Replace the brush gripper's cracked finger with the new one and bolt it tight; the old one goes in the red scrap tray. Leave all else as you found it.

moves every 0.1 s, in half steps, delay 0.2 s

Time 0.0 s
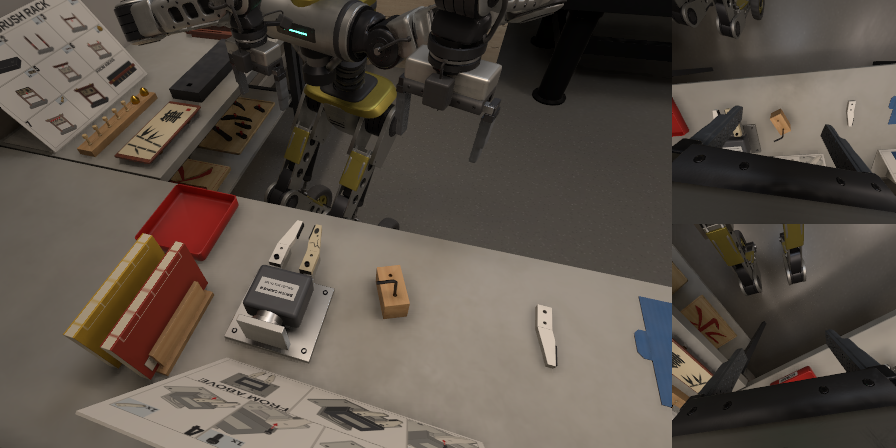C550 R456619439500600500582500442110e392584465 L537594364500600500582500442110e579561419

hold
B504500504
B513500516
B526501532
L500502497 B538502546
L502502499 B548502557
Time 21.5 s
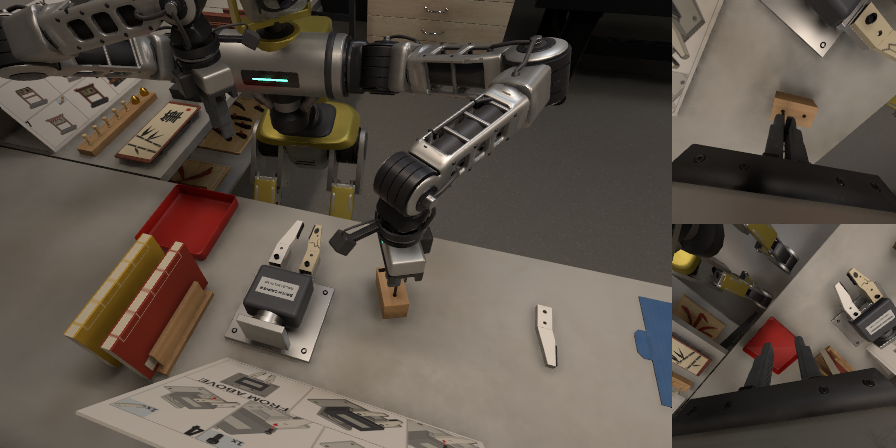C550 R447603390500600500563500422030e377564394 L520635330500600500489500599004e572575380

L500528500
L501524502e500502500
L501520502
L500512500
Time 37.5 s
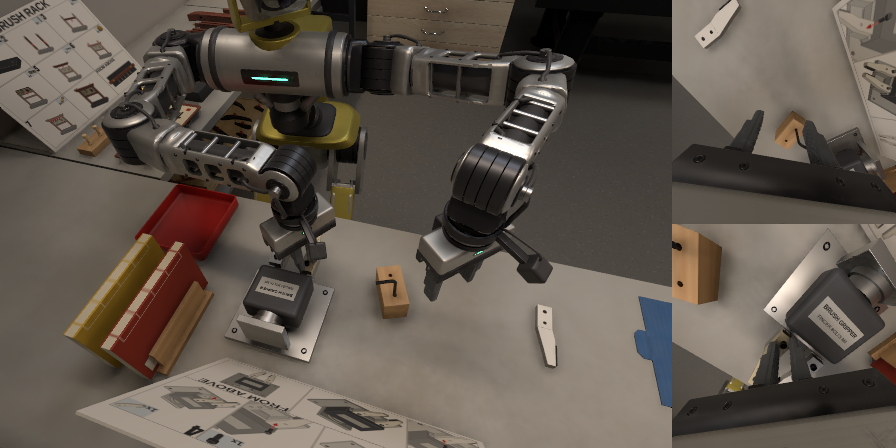C550 R483642344500600500420500439015e418592375 L539625321500600500412500453055e576581381

R501500502500618500500e500496500
R501500502500618500500e500496500
R500500500500618500500e498496501
R500500500502618499500e500496500
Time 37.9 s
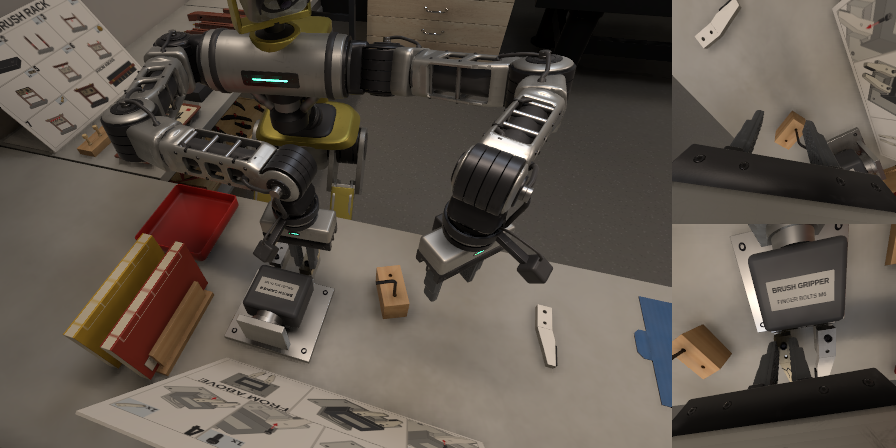C550 R483642344500600500406500535015e418590376 L539625321500600500412500453055e576581381

R500500500502618499500e500494500
R500500500500618500500e501494502
R500500500500618500500e501494502
R500500500500618500500e503496500
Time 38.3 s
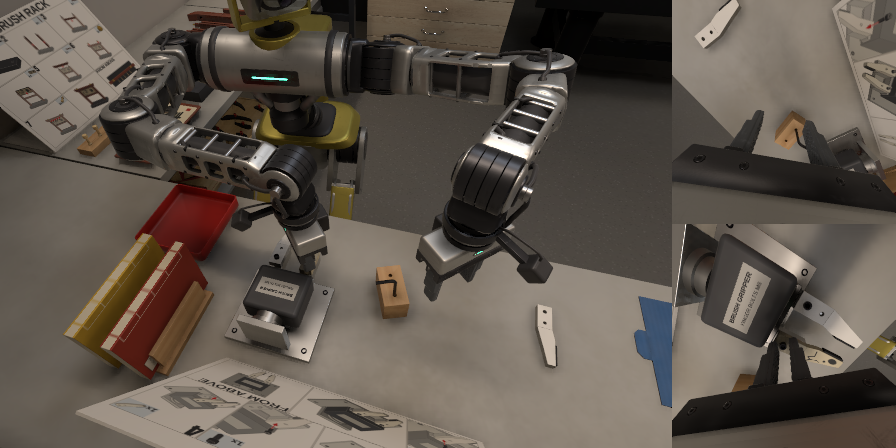C550 R483642344501600500469500595015e418589376 L539625321500600500412500453055e576581381

R500498500500618500500e503494500
R500500500500618500500e503494500
R502500499500618500500e501494502
R500500500502618499500e500492500
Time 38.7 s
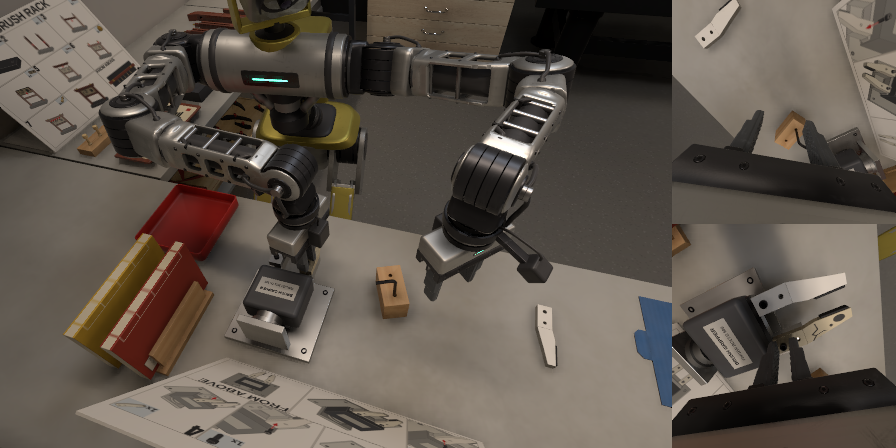C550 R483642344500600499545501589015e418588376 L539625321500600500412500453055e576581381

R500500500502618499500e498492501
R500500500500618500500e500492503
R500500500500618500500e500492503
R500500500500618500500e500492503
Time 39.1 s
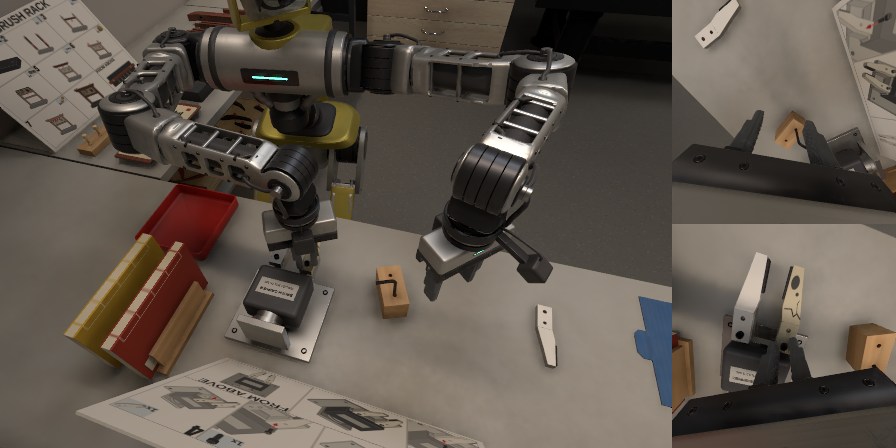C550 R483642344500600500598500521015e419586376 L539625321500600500412500453055e576581381

R500500500500618500500e501492502
R500500500500618500500e501492502
R500500500500608500500e500490503
R500500500499568498500
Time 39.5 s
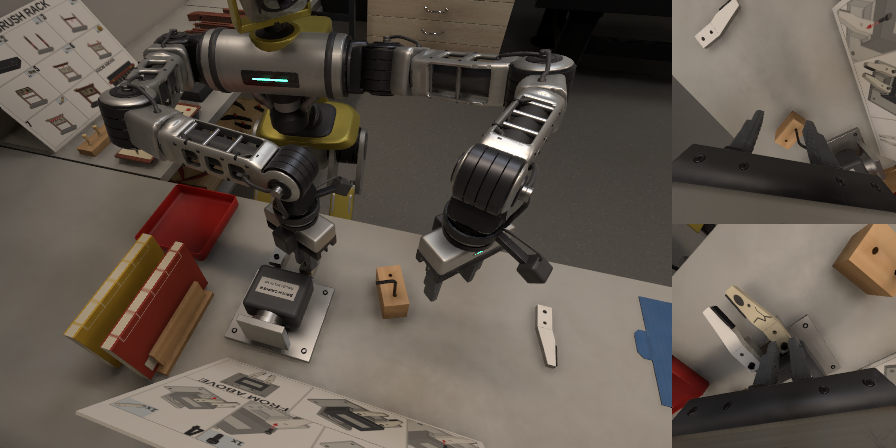C550 R483642344500600500577500436015e419585376 L539625321500600500412500453055e576581381

hold
hold
hold
R500500500500500500491
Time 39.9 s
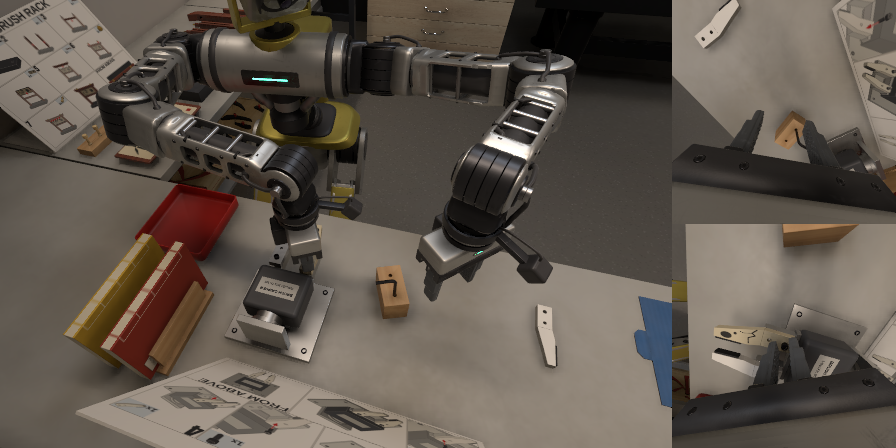C550 R483642344500600499524499403015e419583377 L539625321500600500412500453055e576581381

hold
hold
hold
R500500500501472502500
R501500502501426502497
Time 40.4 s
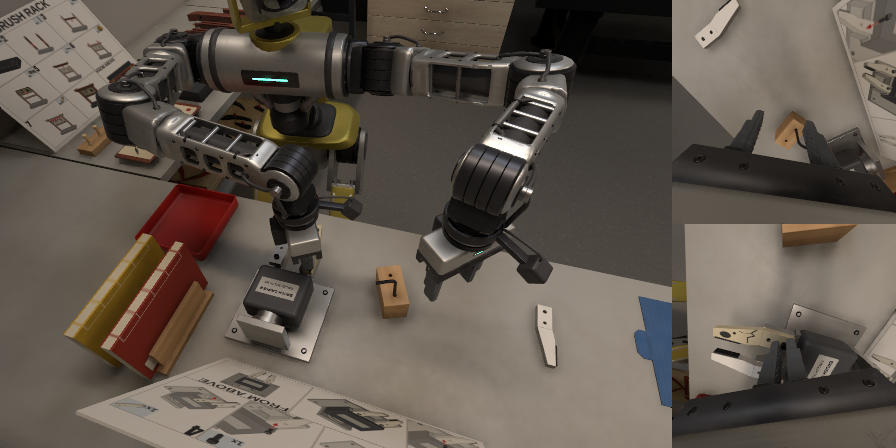C550 R483642344500600499524499403009e419583377 L539625321500600500412500453055e576581381

R500500500500394500504
R500502500500384500500e497508500
R500502500500382500500e499504498
R500502500500382500500e499506498
